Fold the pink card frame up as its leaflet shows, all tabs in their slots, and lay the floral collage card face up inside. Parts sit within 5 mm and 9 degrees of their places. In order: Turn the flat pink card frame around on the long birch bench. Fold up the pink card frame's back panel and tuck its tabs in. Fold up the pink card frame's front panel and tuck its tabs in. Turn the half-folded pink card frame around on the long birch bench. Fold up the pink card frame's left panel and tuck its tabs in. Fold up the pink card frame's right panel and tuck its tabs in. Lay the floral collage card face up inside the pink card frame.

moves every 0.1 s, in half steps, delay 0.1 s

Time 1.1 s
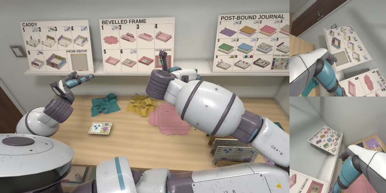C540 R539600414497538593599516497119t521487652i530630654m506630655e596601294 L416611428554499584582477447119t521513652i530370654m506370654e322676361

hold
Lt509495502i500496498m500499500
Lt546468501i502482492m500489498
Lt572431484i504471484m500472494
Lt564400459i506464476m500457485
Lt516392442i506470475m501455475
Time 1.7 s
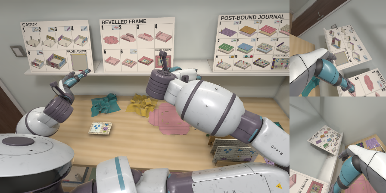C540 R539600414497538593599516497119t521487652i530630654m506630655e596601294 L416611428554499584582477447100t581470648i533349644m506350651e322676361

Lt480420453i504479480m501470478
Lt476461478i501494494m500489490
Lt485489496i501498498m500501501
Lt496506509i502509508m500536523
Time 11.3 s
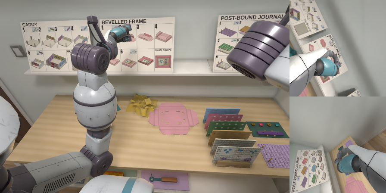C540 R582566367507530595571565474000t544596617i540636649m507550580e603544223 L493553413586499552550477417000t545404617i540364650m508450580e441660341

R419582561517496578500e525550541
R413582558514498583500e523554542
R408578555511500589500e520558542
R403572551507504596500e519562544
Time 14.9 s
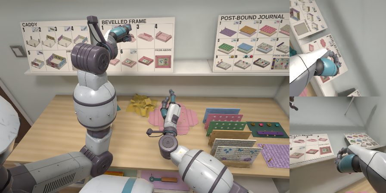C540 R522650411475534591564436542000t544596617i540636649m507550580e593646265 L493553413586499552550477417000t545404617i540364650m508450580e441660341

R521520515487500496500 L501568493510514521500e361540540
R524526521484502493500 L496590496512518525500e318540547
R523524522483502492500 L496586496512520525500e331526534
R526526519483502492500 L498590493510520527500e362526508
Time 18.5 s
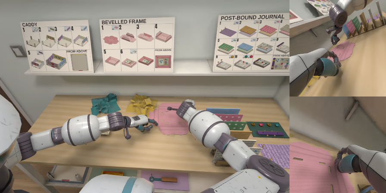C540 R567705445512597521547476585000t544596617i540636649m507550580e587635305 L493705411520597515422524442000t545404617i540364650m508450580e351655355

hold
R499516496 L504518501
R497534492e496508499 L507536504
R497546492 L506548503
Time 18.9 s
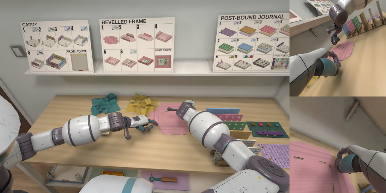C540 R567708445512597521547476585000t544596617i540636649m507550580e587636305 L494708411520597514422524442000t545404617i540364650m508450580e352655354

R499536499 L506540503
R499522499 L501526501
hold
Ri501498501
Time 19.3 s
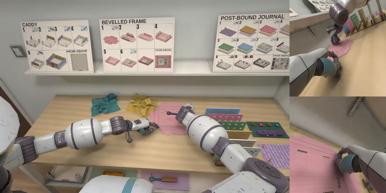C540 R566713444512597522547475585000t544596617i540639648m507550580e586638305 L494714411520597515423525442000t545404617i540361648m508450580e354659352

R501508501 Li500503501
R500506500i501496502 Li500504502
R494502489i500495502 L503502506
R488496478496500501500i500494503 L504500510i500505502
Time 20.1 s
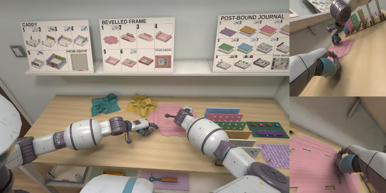C540 R562712437512597522548475584000t544596617i540638649m507550580e588638301 L493713409520597515423525442000t545404617i540364649m508450580e353659352

R452502426e519496463 L452504429
R452504426e516500463 L452504429
R456506427e515498464 L455504431
R461506429e514496466 L455502440
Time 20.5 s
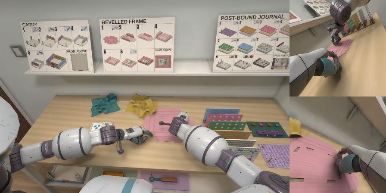C540 R553712423512597522547475584000t544596617i540636650m507550580e591638293 L484713395520597515423525442000t545404617i541365650m508450580e342662343

R476504427e518490462 L453502463i499503501
R492506425496500501500e522484457 L453502488
R507506424e528476451 L458502520
R513506421e529472447 L462502542i499502501
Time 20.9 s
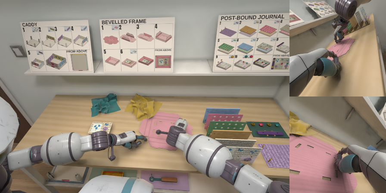C540 R548712408512597522547475584000t544596617i541636650m507550580e595636285 L474713388520597515423525442000t545404617i540365650m508450580e332661337

R514506419e529468447 L468502556
R509506416e526468450 L475502557
R500506417e522470452 L483502558
R493504415i498495502e519472454 L490502560i499501501
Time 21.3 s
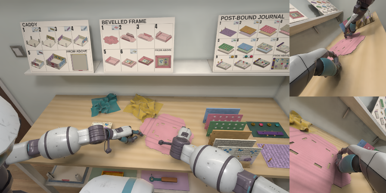C540 R550712392512597522547475585000t544596617i541636650m507550580e601630274 L469714399520597515422525442000t545404617i540365650m508450580e328655340

R486504417e516474460 L497502561
R479506415 L505504558
R472504420i499496501 L512502556
R465504421 L522502552i499501500
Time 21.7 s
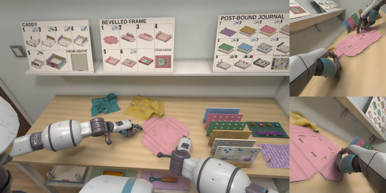C540 R547712375512597522547475585000t544596617i540636650m507550580e604625265 L469714411520597515422525442000t545404617i540364650m508450580e330651346

R456504424 L529502548e537490533
R449504429 L532502545e540492533
R444504434 L539502540e546496530
R440504439i501497501 L544502535e550500526
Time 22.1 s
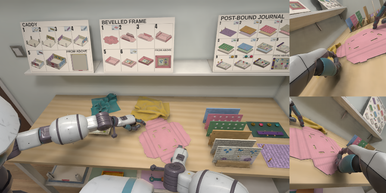C540 R538712360512597522547475585000t544596617i539635650m507550580e605625260 L474714420520597514422524442000t545404617i540364650m508450580e338649352

R434504444 L550502529e553502523
R434504453 L551502522e551506522
R444504466 L543502516i501501500e543506516
R459502477 L531502508e531504511
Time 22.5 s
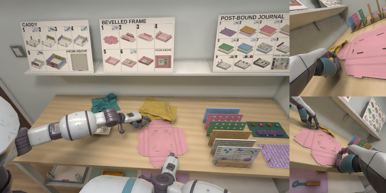C540 R525712350512597522547475584000t544596617i540636649m507550580e602632260 L484714426520597514422524442000t545404617i539364650m508450580e348650357

R474502486 L518502504
R487502493i501497502 L509502503i501500500
R497492494 L501492504i501500501
R504478496 L503478500499502501500
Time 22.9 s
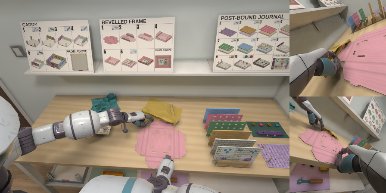C540 R520712347512597521547475585000t544596617i540636650m507550580e600636260 L487713427519597515422524442000t545404617i540364650m508450580e352650359

R526462511490494504500i500498501 L518464478497510506500
R550454526480490509500i500502499 L536458451496520510500i500500499
R571460538473488510500e545386499 L551468433495528511500
R583472547472486512500 L560484421493532513500
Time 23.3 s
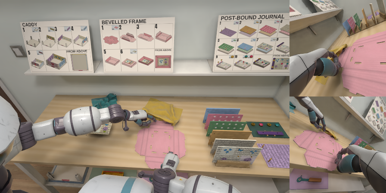C540 R529704351507599511543487589000t544596617i541635650m507550580e606621260 L493706418516598511415519451000t545404617i541365650m508450580e354644364

R589478552471484513500i499501499 L562490418492534514500
R587480554472484515500 L565490418492534514500
R586484552472486515500 L565492421492534514500e566466536
R576490548473486513500 L561500428492530514500e568470530
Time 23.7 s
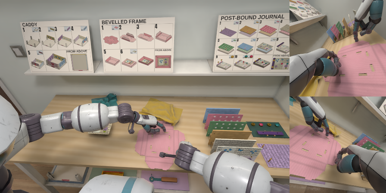C540 R546700360498600490533510594000t544596617i540636650m507550580e610606259 L506704401507600503404508473000t545404617i541364649m508450580e365637371

R549494533483490509500 L537500456494520509500
R519498512 L515502481
L499500499
hold
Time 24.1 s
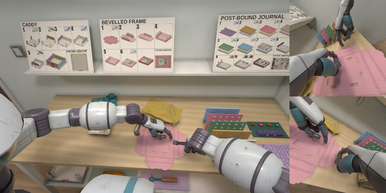C540 R552700364495598482529518594000t544596617i540636650m507550580e611604259 L511705395503600501402503481000t545404617i541364649m508450580e371635373

L499498501500500500500
R501502501
R503504503
hold
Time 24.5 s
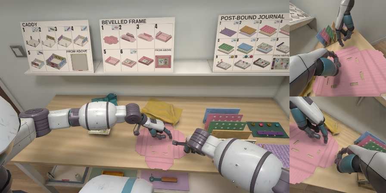C540 R552700364495598483529518594000t544596617i540636650m507550580e611604259 L511704396503600501402504481000t545404617i541364649m508450580e371635373

hold
hold
R489490503501492501500 L492474514500490500500
R477482506504484501500 L485452530501482499500
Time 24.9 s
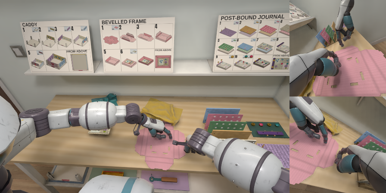C540 R551699364495598483527518595000t544596617i540636650m507550580e611604259 L510703396503600501402503479000t545404617i541364649m508450580e371635373

R470486510507474501500 L477448547501478499500
R468498510506468503500 L473468551500478497500
R465506513506464503500 L470484560501478499500
R465506516509464503500 L468496561501478499500
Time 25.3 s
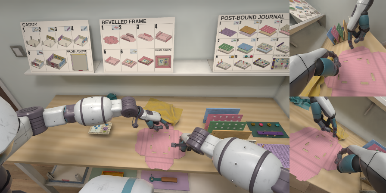C540 R545698367497599486506514599000t544596617i540636649m507550580e611604260 L505695407505600502407505464000t545404617i541364649m508450580e366633373

R464506518509462503500 L470502563501478499500e484498499
R465504519507462504500 L470502563501476499500
R464504520506464503500 L470500563501476499500
R462506522507464504500 L470502563501478499500
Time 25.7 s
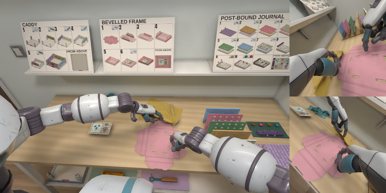C540 R537699371499600491479509597000t544596617i540636650m507550580e610608263 L499695420505600503414506449000t545404617i541364649m508450580e363633373

R461506523507464504500 L471502564503478497500
R461504526509464503500 L471502567504478499500
R459504528507464501500 L473504563504478499500e499500499
R459506528506464503500 L474502564501478499500
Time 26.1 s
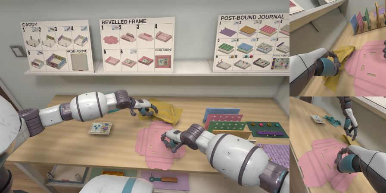C540 R530700376500600496457504590000t544596617i540636650m507550580e609611267 L493695432506600505422508437000t545404617i541364649m508450580e362634372

R458506529507464504500 L474506564501478499500
R457506530507464504500e488520541 L476512565501476499500
R461512532509464503500e487520545 L478522563504476499500
R467516529507466501500 L483528558504478499500
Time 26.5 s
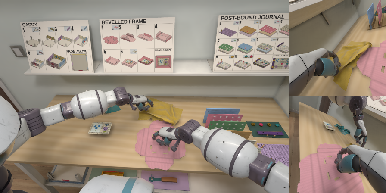C540 R521701382498600500435499576000t544596617i540636650m507550580e606616275 L488697446506600506434509425000t545404617i541364649m508450580e364634372

R480514517504478501500 L491522536
L499506513
R500500500
hold
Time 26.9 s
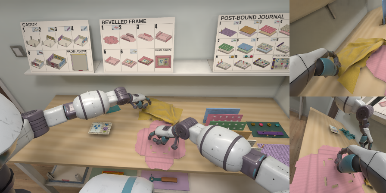C540 R518703385498600502426496567000t544596617i540636650m507550580e604619281 L487700452506599508440510421000t545404617i541364649m508450580e366637372

hold
hold
L500502503
hold
